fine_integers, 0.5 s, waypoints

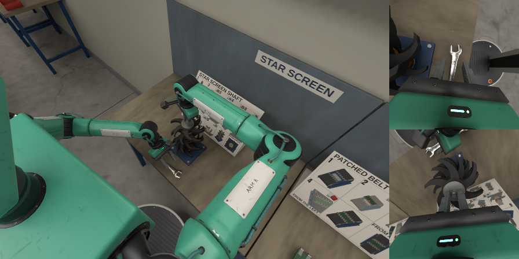R 546 47 265, -1 0 -100, 43 90 -1, 18. L 403 56 65, -7 -54 -84, -99 12 0, 42. Base. Camera 147 -255 956, 46 30 -83, 57 -82 2
54634,4692,26486,-6899,-30607,80,1827,40281,5575,6531,17670,-19885,5231,4175,0,0,0

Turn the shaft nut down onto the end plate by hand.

54681,4736,26454,-21777,-22687,57,1528,40284,5529,6526,17732,-19852,5247,4175,18,1,-4
